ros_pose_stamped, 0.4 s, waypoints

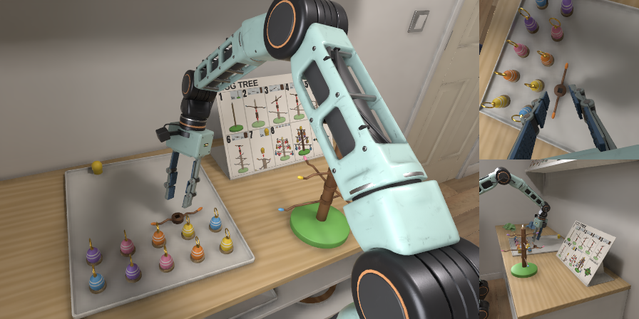R 582 82 845, -18 26 -95, 84 54 -1, 44. Base. Camera -60 279 1424, 72 -41 -57, -45 -89 7
pose: {position: {x: 0.5816, y: 0.0824, z: 0.8448}, orientation: {x: -0.474, y: -0.866, z: -0.073, w: 0.142}}
gripper: {position: 0.0440}
base: {forward: 0.0000, left: 0.0000, turn_left: 0.000}

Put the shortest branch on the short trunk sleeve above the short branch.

pose: {position: {x: 0.5734, y: 0.0913, z: 0.7921}, orientation: {x: -0.471, y: -0.868, z: -0.073, w: 0.141}}
gripper: {position: 0.0390}
base: {forward: -0.0001, left: 0.0000, turn_left: 0.000}
